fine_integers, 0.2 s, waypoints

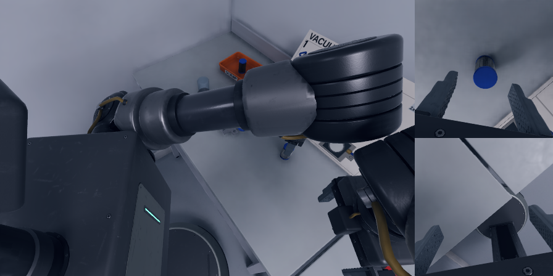R 455 43 1109, 0 0 -100, 0 -100 0, 110. L 495 334 939, 0 0 -100, 51 86 0, 66. Base. Camera 248 -18 1524, -3 56 -83, 100 -4 -6
45456,4275,110946,31411,1,-4,11000,49456,33369,93895,8286,30298,46,6573,0,0,0

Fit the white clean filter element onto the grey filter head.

45460,4268,110944,31414,1,-2,11000,49473,33378,92476,8291,30298,42,6073,-1,0,2
